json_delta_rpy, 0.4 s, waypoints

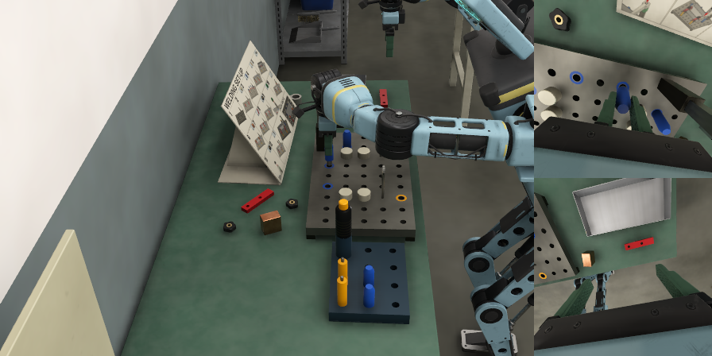R 389 -403 236, 0 1 -100, -1 -100 -1, 110. L 569 -13 102, 0 -1 -100, 0 -100 1, 24. Base. Camera 493 1579 1165, 13 -80 -59, -99 -11 -7

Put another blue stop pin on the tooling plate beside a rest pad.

{"right": {"position": {"x": -0.1, "y": -0.1, "z": 0.0}}, "left": {"position": {"x": 0.2, "y": 0.3, "z": -8.7}, "grip": 0.14}, "base": {"forward": 0.0, "left": -0.1, "turn_left": 0.0}}
